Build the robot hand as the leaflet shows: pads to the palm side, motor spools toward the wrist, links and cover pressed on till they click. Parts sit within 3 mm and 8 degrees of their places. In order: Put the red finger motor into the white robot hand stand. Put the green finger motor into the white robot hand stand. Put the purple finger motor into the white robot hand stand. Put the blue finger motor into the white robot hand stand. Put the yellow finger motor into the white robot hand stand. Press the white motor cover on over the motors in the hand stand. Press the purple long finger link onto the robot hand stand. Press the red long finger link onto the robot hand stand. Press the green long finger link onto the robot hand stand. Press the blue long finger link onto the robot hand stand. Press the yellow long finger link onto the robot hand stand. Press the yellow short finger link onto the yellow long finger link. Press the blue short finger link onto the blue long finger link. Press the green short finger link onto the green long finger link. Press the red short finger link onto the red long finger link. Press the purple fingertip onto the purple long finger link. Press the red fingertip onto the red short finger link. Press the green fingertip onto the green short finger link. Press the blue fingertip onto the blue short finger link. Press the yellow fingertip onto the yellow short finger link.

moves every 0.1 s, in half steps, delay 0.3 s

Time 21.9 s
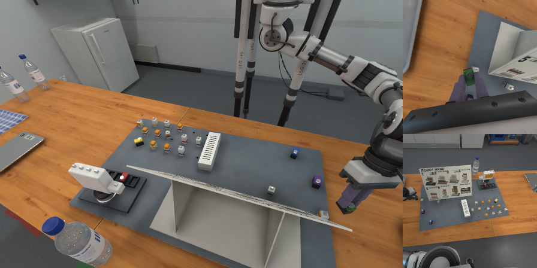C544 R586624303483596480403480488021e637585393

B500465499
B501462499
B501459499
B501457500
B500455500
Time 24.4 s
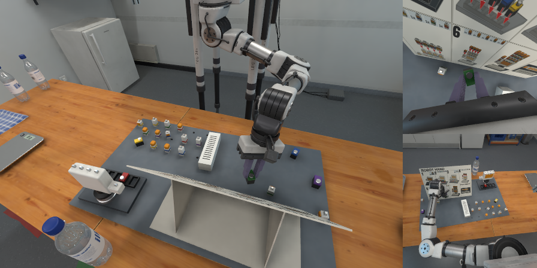C544 R528623328483596480403480489021e581585417

R371492556502516496500e465494456
R364492548502516496500e449496442
R365494540502516496500e439492435
R363496530500518496500e427486428
R361494525500518496500e415484426
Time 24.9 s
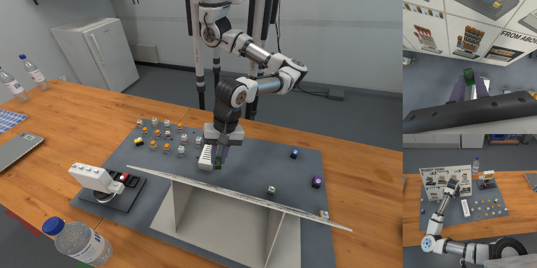C544 R502622341484597481402483496021e576586411

R360494518499516497500e403484428
R360494509499516497500e394484432
R359498500499516497500e388480438
R358498493499516497500
R360500485499516497500
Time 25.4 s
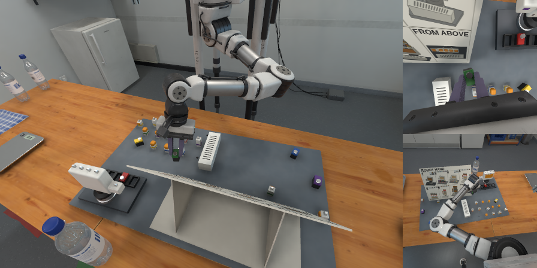C544 R467620349485598484401487511021e556583393

R363504478499516497500
R377510471499510497500e378482478
R395516470498506499500e396484488
R430520475
R464524484
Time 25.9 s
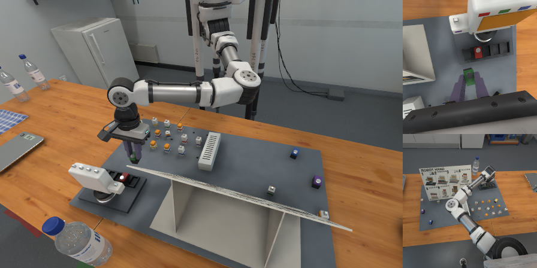C544 R432620347486598486404490524021e525578381

R489524491
R498518495
R501512498
hold
hold
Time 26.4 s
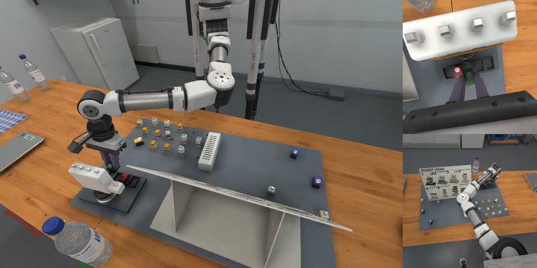C544 R415625342487598486404491527021e508577380

R500500500
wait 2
R498500499499502506500
R496502498500502511500
R496510498500502509500
R498520499
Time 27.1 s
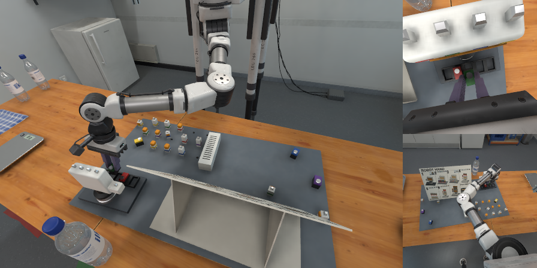C544 R415627342486598486404491527021e508578380

R500526500
R500524500
R500514500
hold
hold
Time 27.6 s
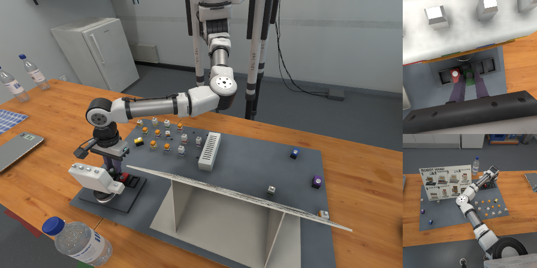C544 R415631342481597486405486528021e510582381

hold
R499506497
R497514497
R494518493e497500501
R494520493
R498520495
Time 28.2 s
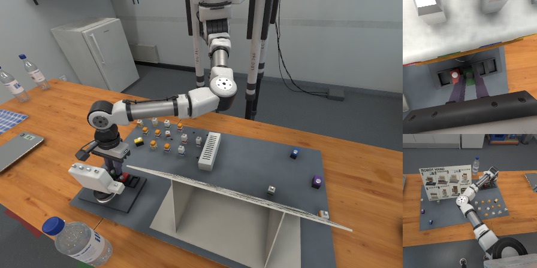C544 R415633342481597486405486528021e510583381

R500522500
R500514500
R500506500
hold
hold
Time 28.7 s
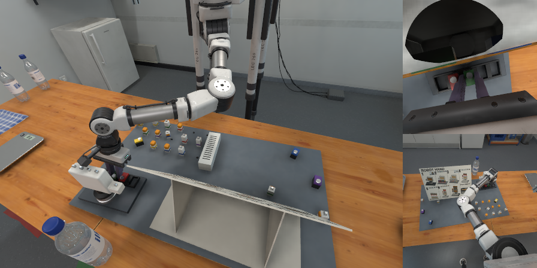C544 R414638341481597486405486528021e509584381

R500506500500500500514
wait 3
R503506499500498500493
hold
hold
R503502499
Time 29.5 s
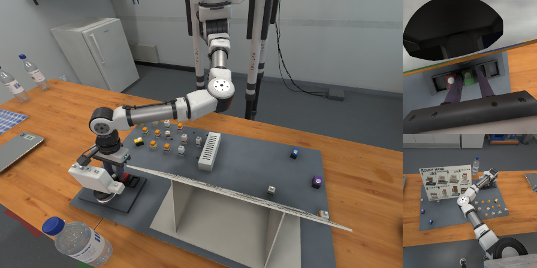C544 R413638341481597486405486529034e509585381

hold
hold
R503474499
R509444500
R534412498500502500500e531460490
R564404498501502498514e556456492
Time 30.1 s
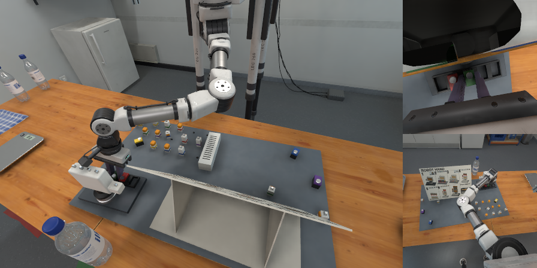C544 R414638341481597486405486528023e510585381

R596414495499502497500e586462499
R619434495499504497500e600476508
R632454494500504496500e606490517
R637466494500504496500e605494525
R639478495500506496500e608494533
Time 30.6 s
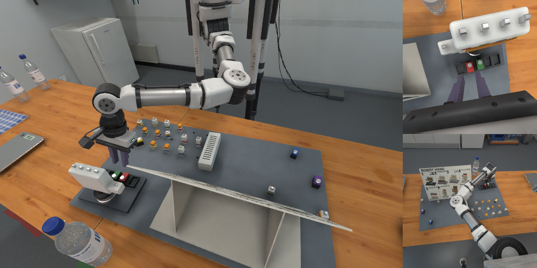C544 R429618340482597485405486529033e520577380

R642484492500506496500e605500541
R642490492500506496500e601504548
R639494493500504496500e593500551
R641500494501504494500e589500556
R641502494501506494500e583502559
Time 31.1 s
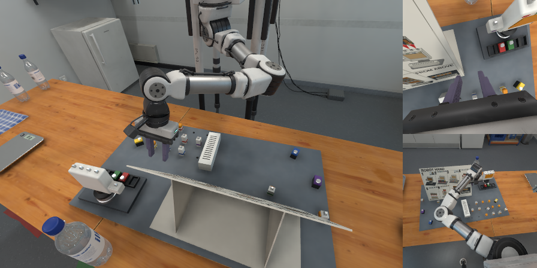C544 R463610338484598485406489533038e547575387

R640504491500506496500e579504564
R639506493498506495500e571504565
R639508493498504495500e562504563
R639512493498504495500e558504566
R640514491500504496500e549506562
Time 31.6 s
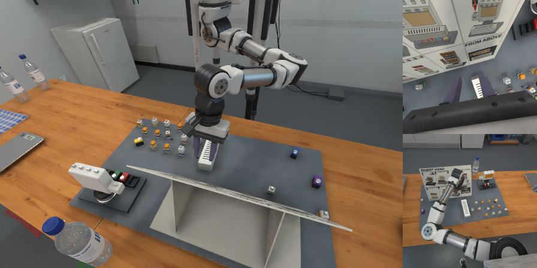C544 R498611336487598486408493537038e570576401

R639516493500506496500e543504559
R638518492498504495500e538502557
R638520492498504495500e533500552
R638522492498504495500e527502547
R638526492497504497500e521504540
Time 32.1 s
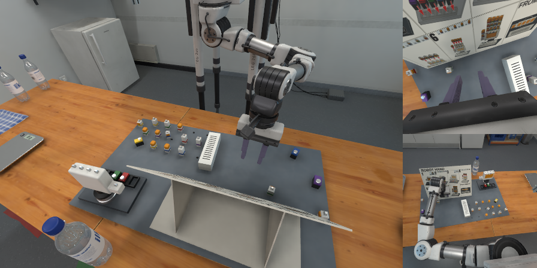C544 R534614335490598485409497542038e584577417

R636530491497504497500e517502534
R633536492e513504525
R620540493499502497500e506508516
R601542495e502510510
R563540496e499510506
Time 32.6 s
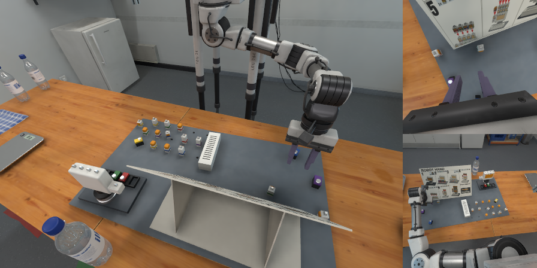C544 R568620333492598484411500545038e590578428

R532534497
R508520497
hold
hold
R500500500
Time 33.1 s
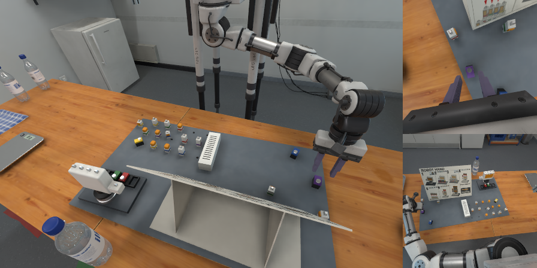C544 R587630332492598484411501546038e591580431

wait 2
R499512502
R499526502500502500500
R499544502
R500550500
R500546500
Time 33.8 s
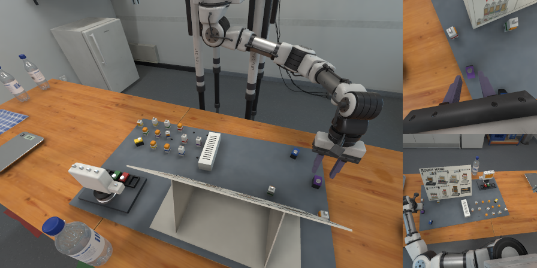C544 R586632332493598484411501546038e591581431

R501532498
R500518500
hold
hold
R500498500500500500462
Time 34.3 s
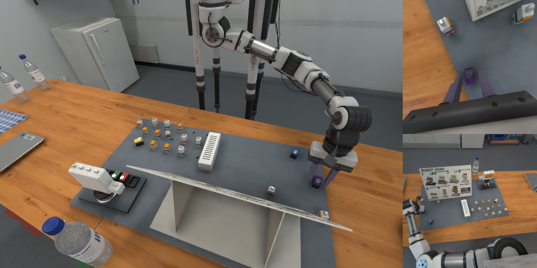C544 R586642332493598484412501547038e589587431

hold
hold
hold
hold
hold
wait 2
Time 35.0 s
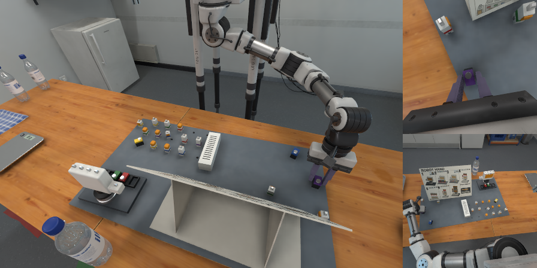C544 R586642332493598484412501547021e589587431

R494478504e506486501
R481454509e511476505
R446438522e514480517
R411440537500498500500e512490521
R384450542e508498517
R375458542502496501500e502500505
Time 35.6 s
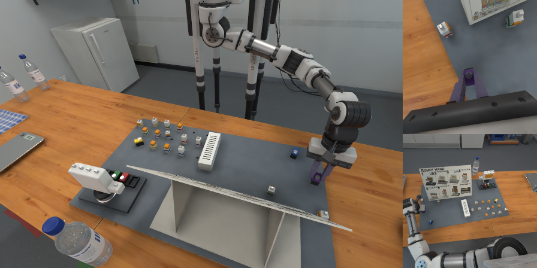C544 R584636333493598484411501547020e590585432

R369466537502496501500e495504491
R366468534502494501500e492498479
R364472529e485498465
R366474525502494501500e479498453
R364476520501494503500e470498440
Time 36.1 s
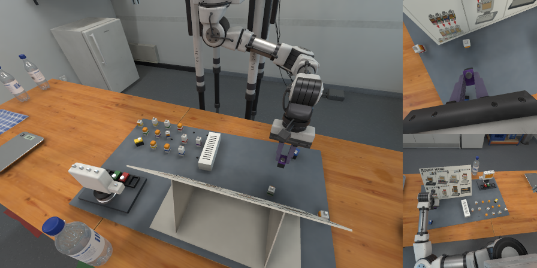C544 R554625343494598484410502544020e592584435

R363478517501494503500e461496430
R363480512500494500500e454492422
R362482510500494500500e442490415
R361484505500494500500e434490413
R363486502e423490413
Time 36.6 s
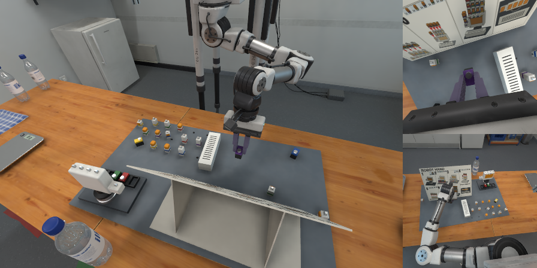C544 R520619348494598484408501539020e586583423

R363490497500494500500e412486412
R363492493500494500500e406486418
R361494487499494502500e397484423
R362498484499494502500
R364504480499494502500
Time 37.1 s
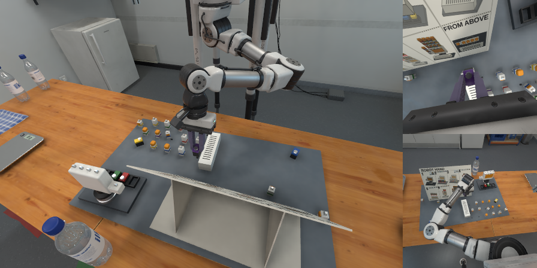C544 R489615349496598483406502535020e568580401

R364510476500494500500
R366522470e380490459
R372534466499496502500
R398552467
R424566474
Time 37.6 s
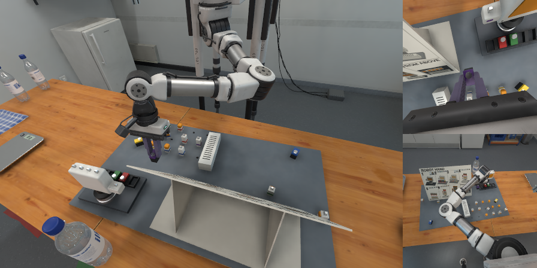C544 R451616344497599484404502529020e539577384

R457562483
R484548493
R500530496
R503520497
R501512498
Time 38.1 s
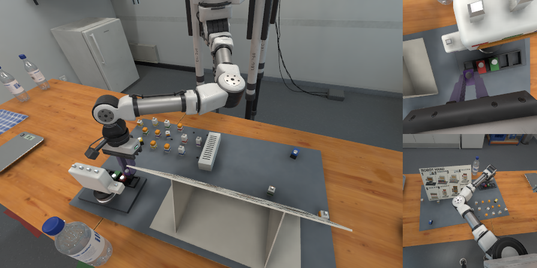C544 R430629338497598483404501528020e517580380

R500508500
Re501494498
hold
hold
hold
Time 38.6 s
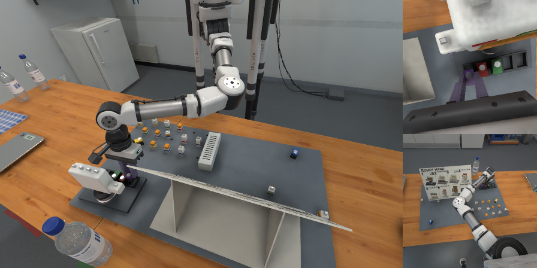C544 R430633338496598483404501528020e516583381

R502502496497500501500
R501506492
R499512488497500501500
R496518489
R497522497
R500520500
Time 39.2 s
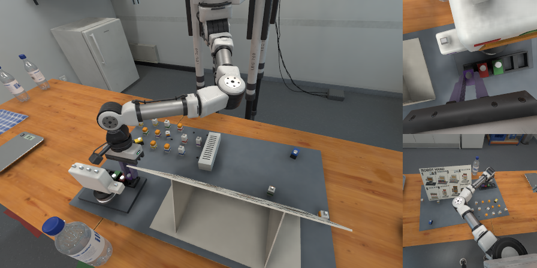C544 R431634337496598482404501528020e517582381

R503516499
hold
R500502500
hold
hold
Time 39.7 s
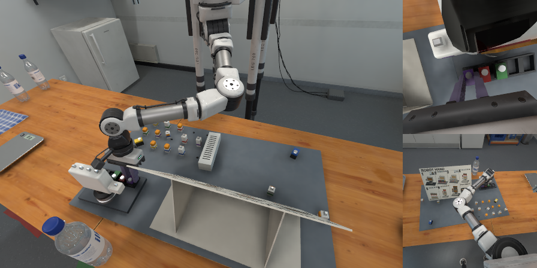C544 R430638337496598481404501528020e516584381

R500502500500500500515
R500502500500500500503
hold
hold
hold
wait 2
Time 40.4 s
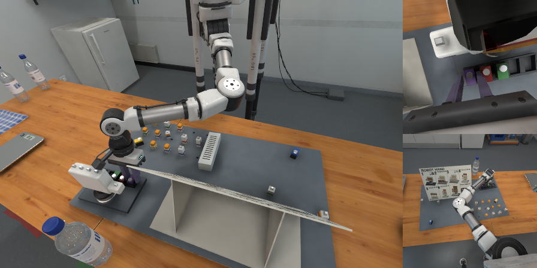C544 R431638336496598481404501528030e517584381

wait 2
R500474500
R506446501
R529416504e529460493
R556404508500502500514e554454496
R588412514500506500500
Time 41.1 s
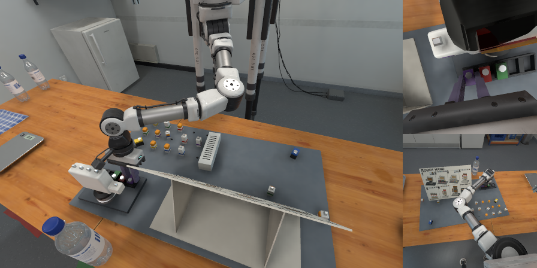C544 R430637337496598481404501528023e517584381

R609430521500508500500
R624450523501508498500
R630464524501510498500e614496539
R634478523503512499500e618498549
R637484522503512499500e616502559
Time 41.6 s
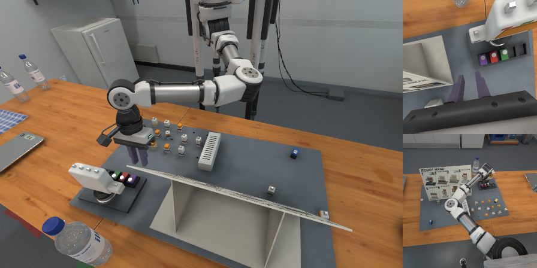C544 R446617339495598481405501531033e532576382

R636490524503512499500e608508567
R636496524501512498500e602510575
R636502524501512498500e598514584
R636504524500512500500e590514591
R633508525502512501500e583516597
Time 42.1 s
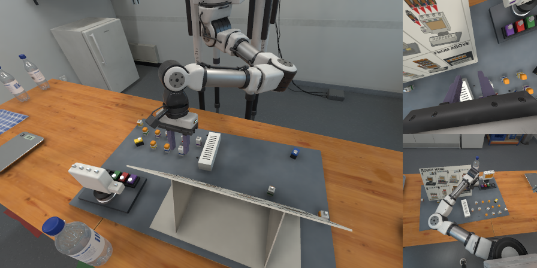C544 R476610344493598482408501539037e561576394

R634510523503512499500
R634514523501512498500
R634516523501510498500
R632518524501510498500e548510598
R632520524501510498500e538506592
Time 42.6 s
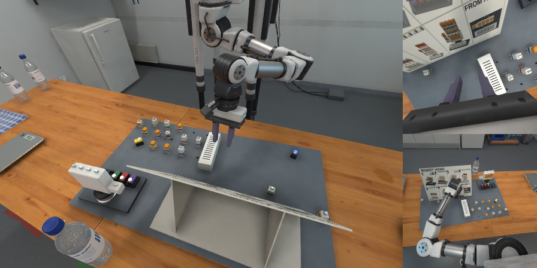C544 R513611351491598484413501549037e583580417

R632524523501512498500e530508588
R631528522500510500500e522510582
R629532521500508500500e516508575
R626536522501508498500
R614540521
